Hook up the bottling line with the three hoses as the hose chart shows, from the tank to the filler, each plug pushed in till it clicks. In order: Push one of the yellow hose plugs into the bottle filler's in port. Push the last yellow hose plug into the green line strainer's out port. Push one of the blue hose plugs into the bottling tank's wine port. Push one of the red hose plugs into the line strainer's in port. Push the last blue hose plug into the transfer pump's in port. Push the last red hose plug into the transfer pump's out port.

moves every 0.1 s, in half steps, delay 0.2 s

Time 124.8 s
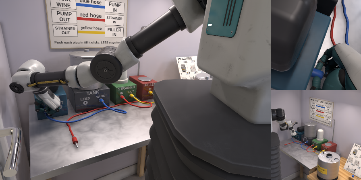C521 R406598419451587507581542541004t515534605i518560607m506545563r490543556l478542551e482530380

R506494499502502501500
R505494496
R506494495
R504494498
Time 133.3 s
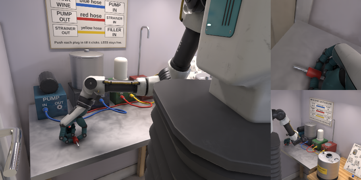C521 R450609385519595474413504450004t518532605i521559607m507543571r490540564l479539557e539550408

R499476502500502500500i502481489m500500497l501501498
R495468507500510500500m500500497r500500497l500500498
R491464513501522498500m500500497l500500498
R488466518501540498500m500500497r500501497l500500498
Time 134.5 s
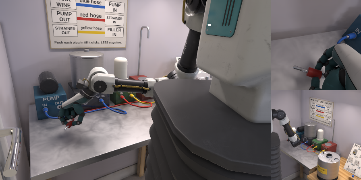C521 R442595396496595468410510541004t517533606i518559608m507545563r490542556l478542551e547553404

R480488523500578493500
R481490521497580493500
R482492519497578493500
R483494518497578493500
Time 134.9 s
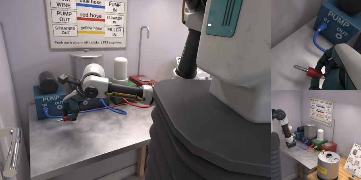C521 R439593400486595471438514578004t517533606i518559608m507545563r490543556l478542551e541557392

R484496516497578493500
R487498513496578495500
R488498511496578495500
R489498509495578497500
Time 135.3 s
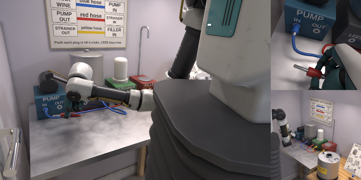C521 R435593404475595480493519598004t517533606i518559608m507545563r490543556l478542551e530558382

R490498508494576498500
R491500506494578498500
R489500505494578498500
R489502505494578501500
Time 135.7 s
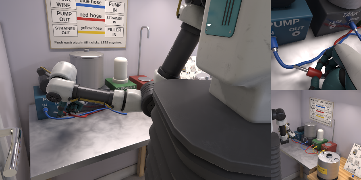C521 R433593406469594490538522590004t517533606i518559608m507545563r490543556l478542551e517555378

R489504505494576501500
R492508509494566501500
R489510512496552502500
R492514516499530502500
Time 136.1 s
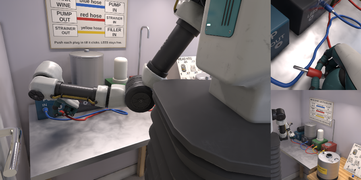C521 R430595408466594503576525560004t516533606i518559608m507545563r490543556l478542551e505549377

R490514518500512500500
R495508511
hold
R503498499
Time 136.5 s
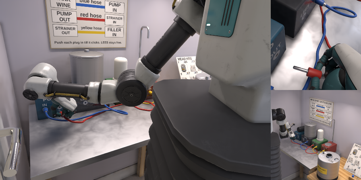C521 R428598412467594507583526549004t516533606i518559608m507545563r490543556l478542551e501546378

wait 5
R504496498
hold
hold
hold
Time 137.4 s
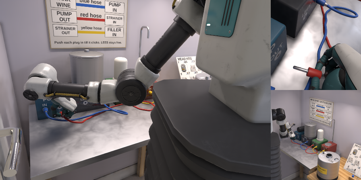C521 R429598412467594507583526549004t516533606i518559608m507545563r490543556l478542551e501547379

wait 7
Rt505518490
hold
hold
hold
hold
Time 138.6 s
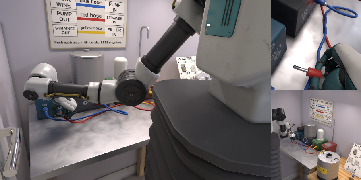C521 R429598412467594507583526549004t517533606i518559608m507545563r490543556l478542551e501547378

hold
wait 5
R495496507499508502500
R489498517497514501500
R482498526498520499500
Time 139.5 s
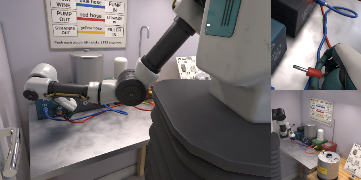C521 R428598412467594507584526548004t518533606i518559608m507545563r490543556l478542551e501546379

R481498528498520499500
R485498521
R490498515500506500500
R497496508
